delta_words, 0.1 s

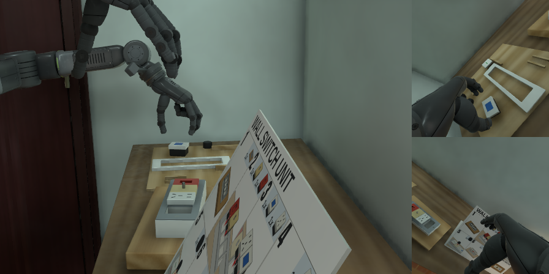R -105 89 682, 0 100 0, 100 0 5, 96, tips 15 -12 123, 21 106 124, 4 106 125, -13 107 122, -28 104 102. L -83 344 1371, 0 100 0, -98 0 21, 61, tips 15 -9 125, 24 -85 125, 6 -85 125, -10 -40 66, -21 -39 59. Base. Camera 422, -1 26 97, 100 3 0

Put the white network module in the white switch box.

R right 0 tipaway 0 L right 1 down 15 near 1 tipaway 0 open 1t500500500m500500500r500500500l500500500 B500500500
